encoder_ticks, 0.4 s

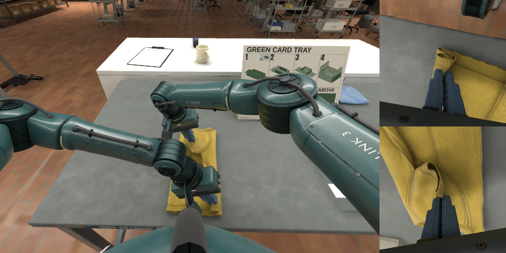R joints 88 -8 -112 53 -92 89 -114, 531 -6 39, 7 -37 -93, 8 93 -36, 2. L joints 81 22 -106 116 72 -48 93, 314 -61 27, -4 -48 -87, 8 87 -48, 4. Torso joints 383. Base. Head 0 43. Camera 112 0 495, 73 0 -69, 0 -100 0
3051,1954,777,2647,997,3059,748,2,2966,2303,839,3371,2863,1507,3102,4,383,0,0,2048,2047,2542

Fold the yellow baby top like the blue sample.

3041,1941,769,2626,993,3059,745,0,2960,2310,839,3369,2865,1520,3091,1,383,0,0,2048,2048,2542
